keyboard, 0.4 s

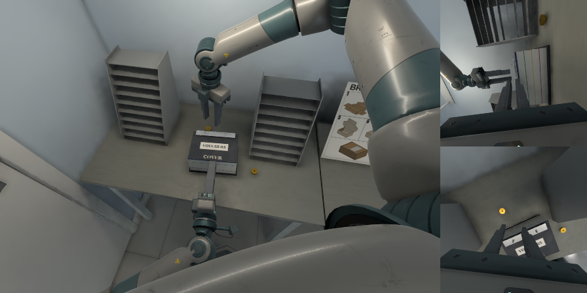R -31 575 514, 0 100 0, 77 0 -63, 45. L -26 604 326, 9 0 100, 0 100 0, 11. Base. Camera 714, 0 83 56, 100 0 0

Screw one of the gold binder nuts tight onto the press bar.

R> a4 f3 w11 q14
